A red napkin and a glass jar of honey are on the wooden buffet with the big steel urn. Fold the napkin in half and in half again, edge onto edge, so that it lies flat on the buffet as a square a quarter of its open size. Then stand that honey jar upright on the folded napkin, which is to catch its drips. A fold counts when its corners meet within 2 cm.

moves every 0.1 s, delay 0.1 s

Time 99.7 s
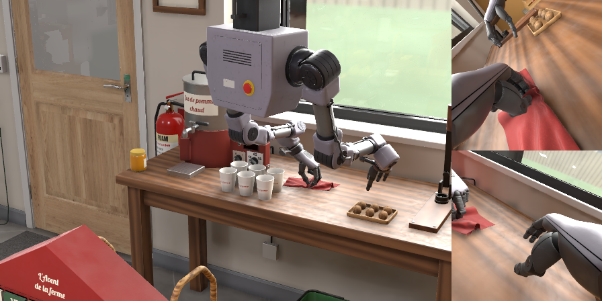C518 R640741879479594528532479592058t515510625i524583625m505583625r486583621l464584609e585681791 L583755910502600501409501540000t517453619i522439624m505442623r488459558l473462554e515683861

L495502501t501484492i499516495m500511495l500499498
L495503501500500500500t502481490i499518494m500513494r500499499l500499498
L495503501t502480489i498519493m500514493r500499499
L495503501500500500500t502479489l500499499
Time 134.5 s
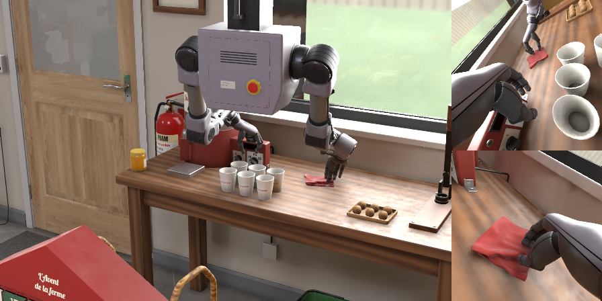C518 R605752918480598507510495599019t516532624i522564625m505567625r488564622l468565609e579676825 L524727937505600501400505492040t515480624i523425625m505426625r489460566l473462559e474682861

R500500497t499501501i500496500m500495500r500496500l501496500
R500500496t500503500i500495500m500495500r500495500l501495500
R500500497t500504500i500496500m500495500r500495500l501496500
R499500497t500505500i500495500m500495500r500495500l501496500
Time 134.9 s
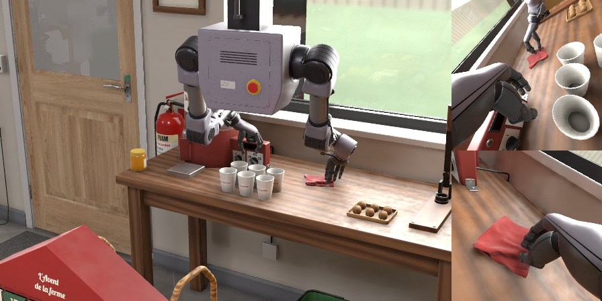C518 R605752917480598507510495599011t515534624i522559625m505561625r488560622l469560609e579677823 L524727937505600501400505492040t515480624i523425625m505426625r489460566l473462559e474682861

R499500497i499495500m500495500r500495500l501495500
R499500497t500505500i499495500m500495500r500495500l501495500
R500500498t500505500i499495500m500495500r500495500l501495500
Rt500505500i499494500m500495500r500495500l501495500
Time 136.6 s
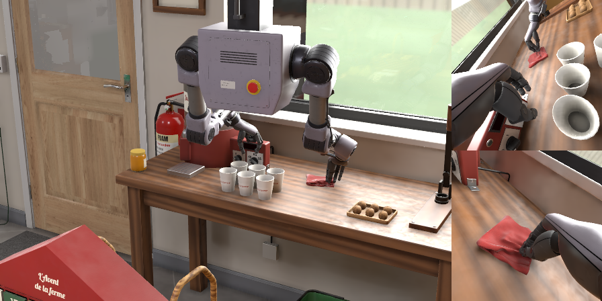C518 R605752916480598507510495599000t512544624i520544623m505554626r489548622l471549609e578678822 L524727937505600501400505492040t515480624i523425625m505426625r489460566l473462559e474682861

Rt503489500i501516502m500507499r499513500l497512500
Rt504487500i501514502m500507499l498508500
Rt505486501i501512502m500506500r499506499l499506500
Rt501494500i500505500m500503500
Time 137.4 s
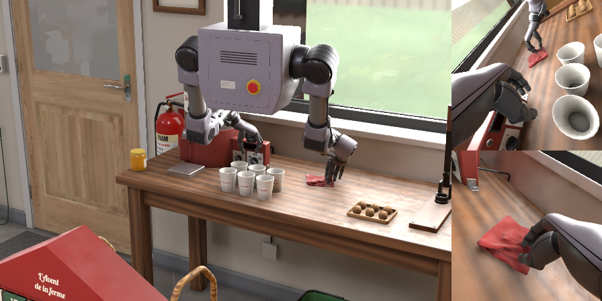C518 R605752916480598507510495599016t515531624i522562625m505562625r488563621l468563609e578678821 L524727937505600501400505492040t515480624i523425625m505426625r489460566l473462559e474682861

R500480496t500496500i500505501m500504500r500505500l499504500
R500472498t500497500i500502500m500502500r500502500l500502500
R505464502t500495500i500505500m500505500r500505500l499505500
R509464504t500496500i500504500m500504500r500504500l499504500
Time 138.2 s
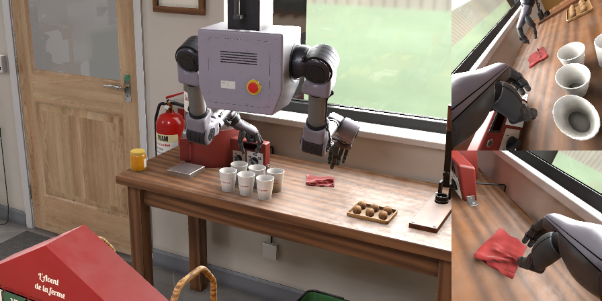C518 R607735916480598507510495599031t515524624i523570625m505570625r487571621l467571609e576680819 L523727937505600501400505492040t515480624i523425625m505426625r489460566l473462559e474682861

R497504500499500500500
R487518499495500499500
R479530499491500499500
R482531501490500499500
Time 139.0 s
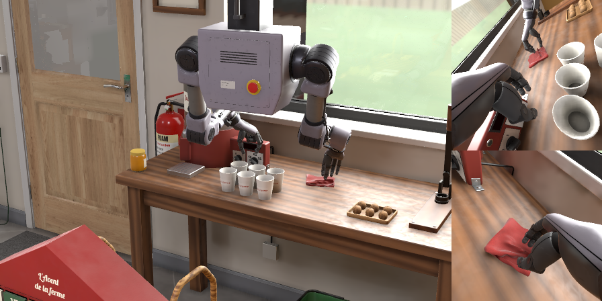C518 R601749916482598493510508599032t515524624i523570625m505571625r487571621l467571609e575675826 L524727937505600501400505492040t515480624i523425625m505426625r489460566l473462559e474682861

R500504492
R499502490
R499503489
R499503490
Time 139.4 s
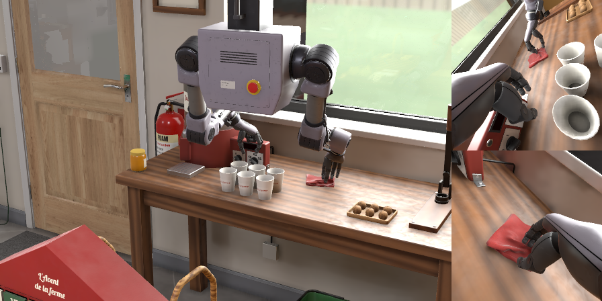C518 R601751912482598494510508599032t515524624i523570625m505571625r487571621l467571609e574678823 L524727937505600501400505492040t515480624i523425625m505426625r489460566l473462559e474682861

R500503493
R500504496
R500505499
R499505500
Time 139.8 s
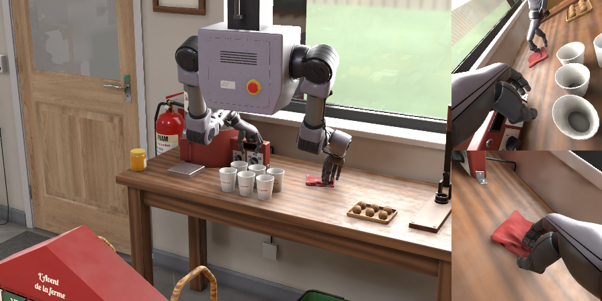C518 R601753910482598494510508599032t515524624i523570625m505571625r487571621l467571609e573679821 L524727937505600501400505492040t515480624i523425625m505426625r489460566l473462559e474682861

R500503501
hold
R500499500
R499494499
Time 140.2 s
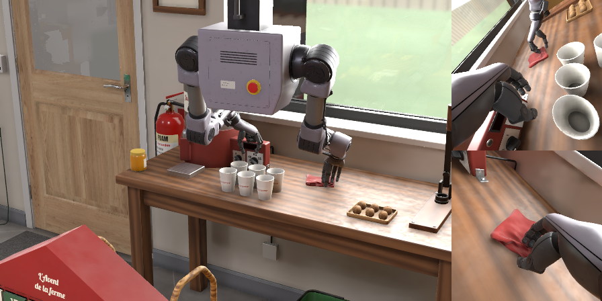C518 R601753910482598494510508599032t515524624i523570625m505570625r487570621l467571609e574678821 L524727937505600501400505492040t515480624i523425625m505426625r489460566l473462559e474682861

R500488500501500501500
R503481502505500503500
R507475505508500505500
R510470510509500505500
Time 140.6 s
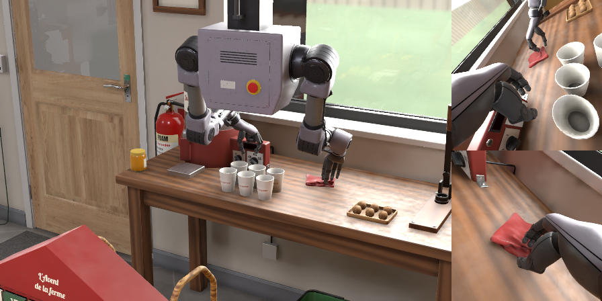C518 R601747911480598498510504599032t515523624i523570625m505570625r487570621l467571609e574680818 L523727937505600501400505492040t515480624i523425625m505426625r489460566l473462559e474682861

R510470515509500504500
R507481511
R502493504502500501500
hold
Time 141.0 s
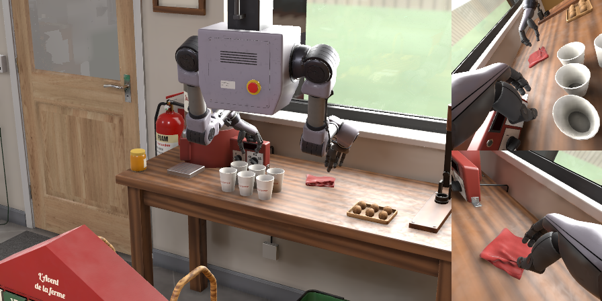C518 R605737915476597508510495599032t515523624i523570625m505570625r487570621l467571609e576680819 L524727937505600501400505492040t515480624i523425625m505426625r489460566l473462559e474682861

hold
B500500499
B501499491
B503498478
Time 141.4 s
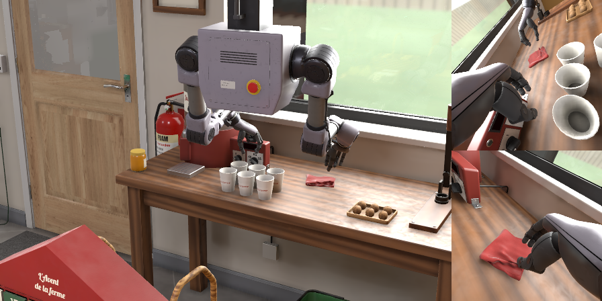C518 R605737915475597508510494599032t515523624i523570625m505570625r487570621l467571609e576680818 L524727937505600501400505493040t515480624i523425625m505426625r489460566l473462559e475682862

B504496463
B506495450
B507493437
B508493430
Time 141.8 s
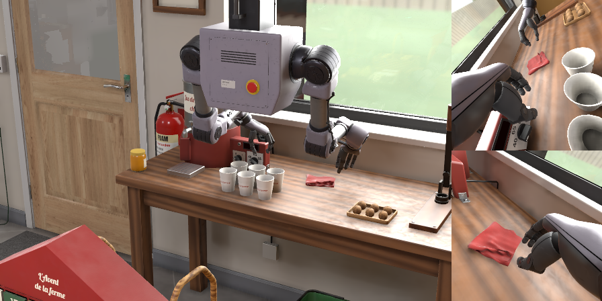C518 R620738905476597511521494598032t515523624i523570625m505570625r487570621l467571609e582680811 L542727937505600500400505504040t515480624i523425625m505426625r489460566l473462559e487682868

B508492424
B508492423
B508492424
B508493429
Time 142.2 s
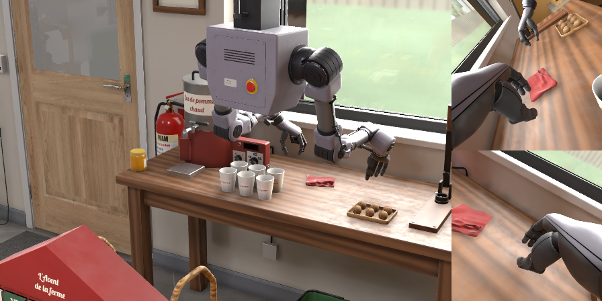C518 R649737879479597516544494590032t515523624i523570625m505570625r487570621l467571609e589680798 L581727928505600499404505528040t515480624i523425625m505426625r489460566l473462559e509682874

B507494438
B506495448
B504496462
B503498478
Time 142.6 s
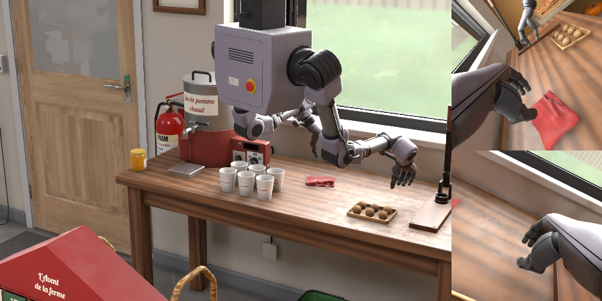C518 R663737860482597519556494582032t515523624i523570625m505570625r487570621l467571609e592680788 L603727918505600498409505541040t515480624i523425625m505426625r489460566l473462559e524682876

hold
hold
hold
hold
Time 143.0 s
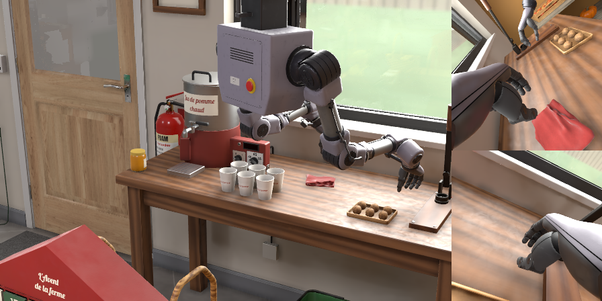C518 R665737857483597519558494581032t515523624i523570625m505570625r487570621l467571609e592680787 L606727917505600498410505544040t515480624i523425625m505426625r489460566l473462559e526682876

hold
hold
R499500500501498500500 L491506504498497497500t500499500i500501500m500501500
R498500500501495500500 L481512507495494494500t500496500m500502500
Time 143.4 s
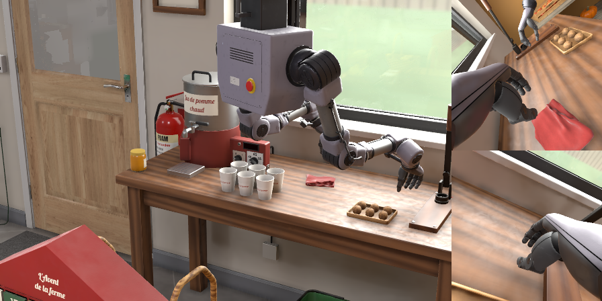C518 R665737857482597519558494581032t515523624i523570625m505570625r487570621l467571609e592680787 L606727917505600498410506543040t515480624i523425625m505426625r489460566l473462559e524683876

R496501500501492499500 L469519510492492491500t501488498i500505499m500505499r500500498l500500499
R496500501502491499500 L464521512491490488500t500497500i500503500m500503500r500500501l500500501
R496500501502490499500 L462523514491489487500t500499500i500504500m500504500r500500501
R495500500502489499500 L463523513491489488500t500497500m500502500r500500501l500500501
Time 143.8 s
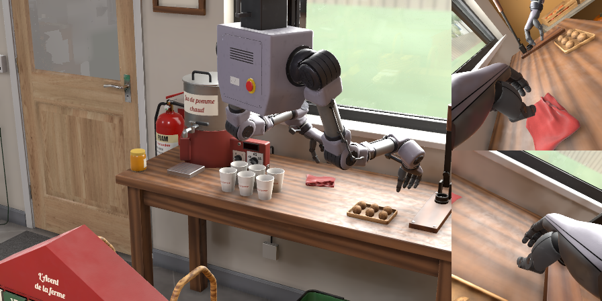C518 R664737857481596520549492587032t515523624i523570625m505570625r487570621l467571609e594680786 L595735921519597489407522531029t515473624i523429625m505430625r489460566l473462559e504683882

R495500501503488499500 L469523511491490490500t500501500i500500501m500501500
R495500501503488500500 L478522508493492492500t500500501i500502500m500502500
R497499500502490500500 L491523503496495495500t500493499i500505499m500505499r500500499l500500499
R498499500502491499500 L501524499499498498500t500500501i500502499m500501500r500501500
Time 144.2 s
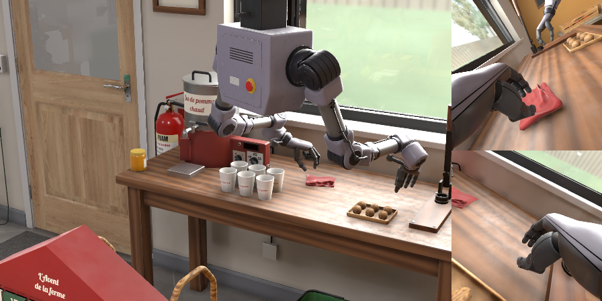C518 R661737858479596520532488594032t515523624i523570625m505570625r487570621l467571609e598679786 L584745925534592482408537515025t515473624i522432625m505433625r489460566l473462560e495680885

R498500500502493499500 L506522497t500501500r500501500
R498500500501495500500 L505517497i500499501r500500501
L503508498r500499500l500500501
L501503499
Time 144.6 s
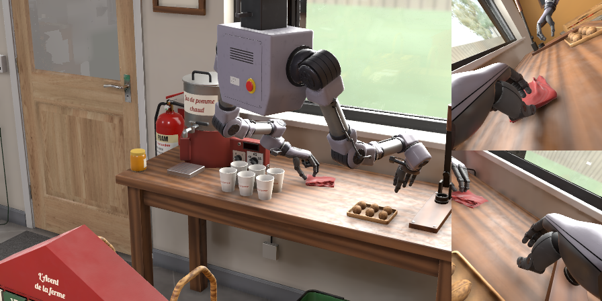C518 R661737858479596520525486596032t515523624i523570625m505570625r487570621l467571609e599678785 L586752924535592482408538515026t515473624i522432625m505433625r489460566l473462559e500681884

hold
hold
hold
L500501499504499506500
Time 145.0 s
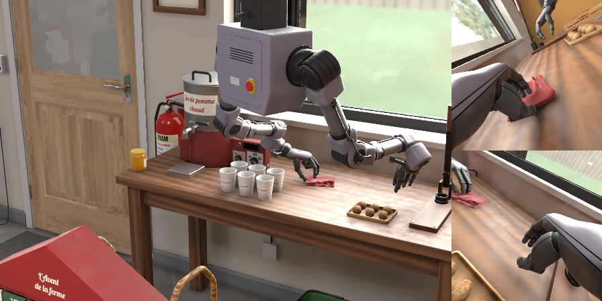C518 R661737858478596519525486596032t515523624i523570625m505570625r487570621l467571609e599678785 L586753923535592482408537515026t515474624i522433626m505433625r489460566l473462560e500681884

L501502499507498513500
L503503498509498516500
L504503498509499517500
L503503498509499517500
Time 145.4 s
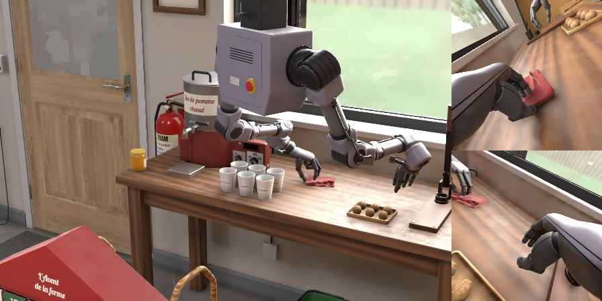C518 R661737858478596519525486596032t515523624i523570625m505570625r487570621l467571609e599678785 L586754923516599493403517516026t516473624i522433626m505433625r489460566l473462560e503684878

L503502498509499515500
L502502499506500510500t499501500
L501501500503500505500
R500500501
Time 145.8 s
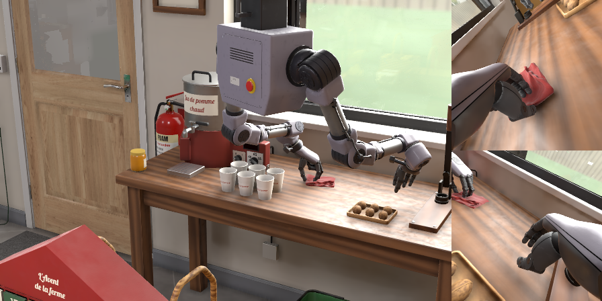C518 R661737858478596519525486596032t515523624i523570625m505570625r487570621l467571609e599678785 L586754924501600502401500516026t515474624i522433626m505433625r489460566l473462560e509686873

hold
L500502499
hold
L500501499500500501500t500498500i500501500m500501500
L501501499500500504500t501496500i500502500
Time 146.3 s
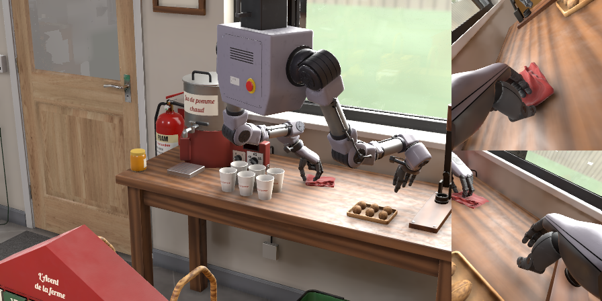C518 R661737858478596519525486596032t515523624i523570625m505570625r487570621l467571609e599678785 L586754923500600502401500516026t515474624i522433626m505433625r489460566l473462560e509686873

L504500499501500508500t501490498i500505499m500504499r500500498l500500498
L504500499502500512500t501485496i499508498m500507498r500500497
L504499499502500514500t501486496i499509498m500507498l500500497
L505499499502500516500t501490497m500505498r500500497
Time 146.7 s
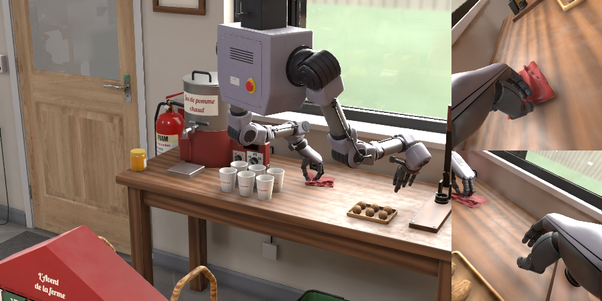C518 R661737858478596519525486596032t515523624i523570625m505570625r487570621l467571609e599678786 L587754923486599504402486516005t516460621i522441624m505439623r489460563l473462558e516686871

L507499499503500516500t500497499m500503499r500500497l500500498
L507499499503500516500t500502501i500501500m500501500l500500498
L505498499502500515500t500504502i500500501m500499502r500500497l500500498
L503498499501500509500t500505502i500499501m500498502l500500498
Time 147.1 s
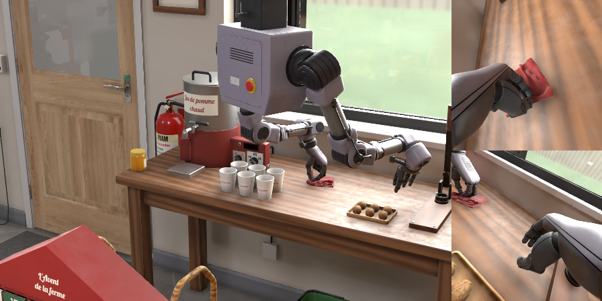C518 R661737858478596519525486596032t515523624i523570625m505570625r487570621l467571609e599678785 L588753923465593507408464515002t516459621i521443624m505441623r489460560l473462555e529683870

L501499499501500504500t499504502r500499498l500499498
Lt499503501r500499500l500499499
Lt499502501r500500502l500499501
Lt500502501r500500503l500500502
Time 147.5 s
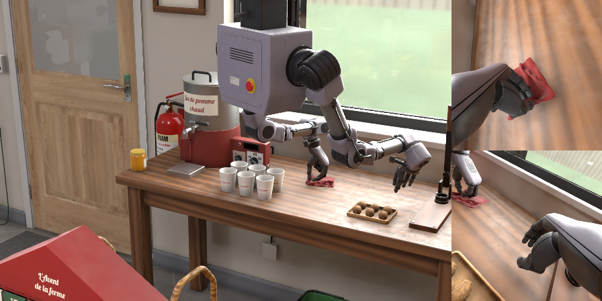C518 R661737858478596519525486596032t515523624i523570625m505570625r487570621l467571609e599678785 L588753923462592508409461514008t515463623i521442625m505440624r488459559l473461554e531683870

Ll500500502
Li500499500r500500502l500501502
Lr500501502l500501502
Lt500501500r500501502
L498501501500500497500l500500501
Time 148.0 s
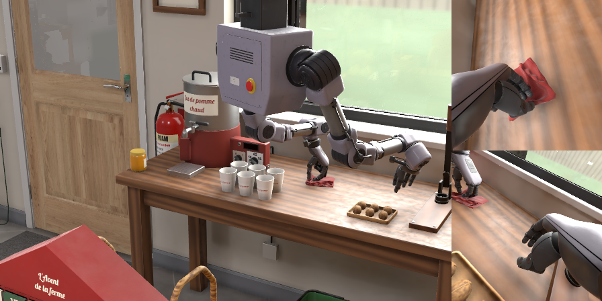C518 R661737858478596519525486596032t515523624i523570625m505570625r487570621l467571609e599678786 L589753923462592508409461514010t515465624i522441625m505440624r489460563l473462557e531683869

L497501501499500494500m500500501r500500501l500500501
L495502501498500490500r500500501
L495502500498500487500
L495502500498500485500r500500501
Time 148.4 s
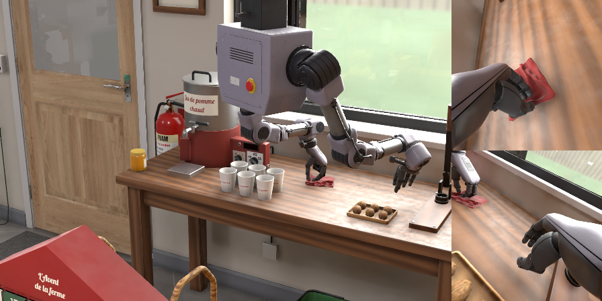C518 R661737858478596520525486596032t515523624i523570625m505570625r487570621l467571609e599678785 L587754923476597506404475515011t515466624i521441625m505440625r489460564l473462558e523685870

L495503500497500484500
L495503501497500484500i500500501
L495502500497500485500
L496502500498500490500l500500501
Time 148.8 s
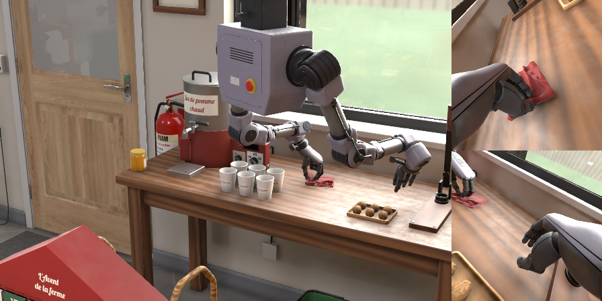C518 R661737858478596520525486596032t515523624i523570625m505570625r487570621l467571609e599678785 L587754923495600503401495516010t515466624i521442625m505440625r489460565l473462558e512686872

L498502500
hold
hold
hold
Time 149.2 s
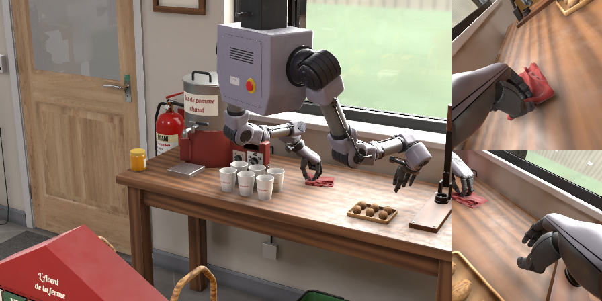C518 R661737858478596519525486596032t515523624i523570625m505570625r487570621l467571609e599678785 L587754923499600502401499516010t515466624i521442625m505440625r489460565l473462559e510686872

Lt500497500i500501500m500501500
Lt501487496i500506498m500506497r500500499l500500499
Lt503474490i499512495m500512494r500500497l500500497
Lt505467482i499517492m500516491
L499500500t504470484m500513493r500500497
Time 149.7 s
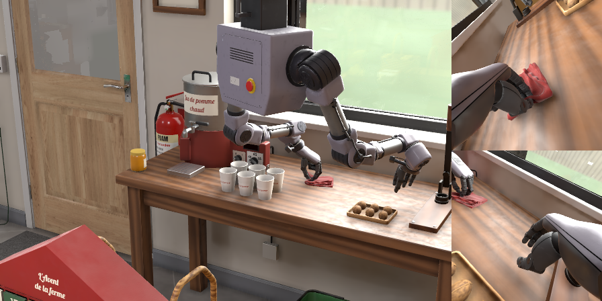C518 R661737858478596519525486596032t515523624i523570625m505570625r487570621l467571609e599678785 L586754923499600502401499516000t515458622i521444624m505446623r489460562l473462556e510686872

L497490500i499517493m500512494r500500497l500500498
L493479501499500499500l500500498
L489470503t504471484i498518492m500513494r500499497l500500498
L485468503498501500500t504470484i498519492r500499497l500499498
